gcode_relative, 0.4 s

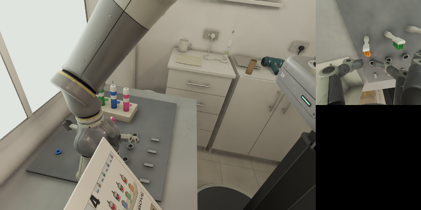R 592 156 54, -14 1 -99, -26 -96 3, 24, tips 0 -25 158, 30 123 159, 0 22 161, -30 124 157. Base. Camera 429 451 523, 9 -81 -58, -98 -18 10

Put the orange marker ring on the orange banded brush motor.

G91 G1 X0.0 Y-0.7 Z-3.3 A0.0 B0.0 C0.0 S24.5
M100 (index) 0.0 0.3 -0.9
